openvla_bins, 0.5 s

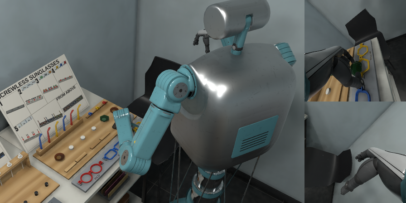R 251 -268 1808, -6 76 65, -45 -60 66, 96, tips 15 -12 123, 21 106 124, 4 106 125. L -112 144 1712, -4 75 66, -8 66 -75, 23, tips 16 -20 107, 16 -73 108, 6 -44 65. Base. Camera 1264, 7 -76 -65

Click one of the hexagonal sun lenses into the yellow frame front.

128 128 128 128 128 128 255 128 128 128 128 128 128 128 128 128 136 133 136 128 128 128 22 128 128 128 128 128 128 128 128 128 128 128 128
